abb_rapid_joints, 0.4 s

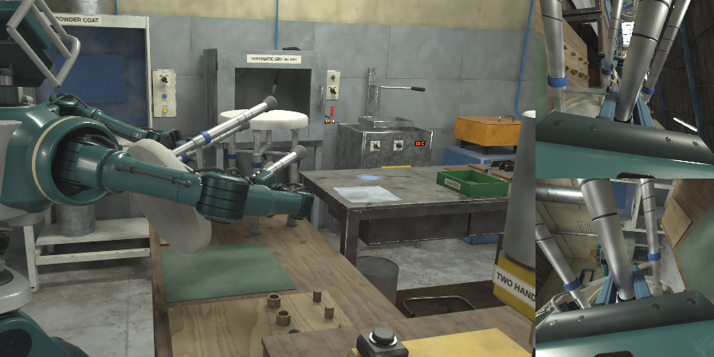R joints 69 75 -86 83 2 74 -35, 463 -299 272, 16 99 0, 30 -5 -95, 26. L joints 99 22 -114 84 33 44 -47, 474 -112 331, -16 -99 0, -30 4 95, 26. Torso joints 326. Base. Camera -476 -1082 607, 78 58 -25, 60 -80 2
T_ROB_R: MoveAbsJ [69.5,75.5,-85.9,83.1,1.5,73.6,-34.7], vmax, fine, tool0;
T_ROB_R: g_MoveTo 25.5;
T_ROB_L: MoveAbsJ [99.2,21.6,-114.4,84.2,32.7,44.0,-46.6], vmax, fine, tool0;
T_ROB_L: g_MoveTo 25.5;
Set_torso [326.0];
Set_base [0.0,0.0,0.0];

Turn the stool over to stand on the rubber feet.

T_ROB_R: MoveAbsJ [72.7,76.9,-90.5,85.3,3.1,73.0,-20.4], vmax, fine, tool0;
T_ROB_R: g_MoveTo 0.0;
T_ROB_L: MoveAbsJ [101.0,19.8,-117.1,82.0,36.1,45.9,-32.6], vmax, fine, tool0;
T_ROB_L: g_MoveTo 0.0;
Set_torso [327.6];
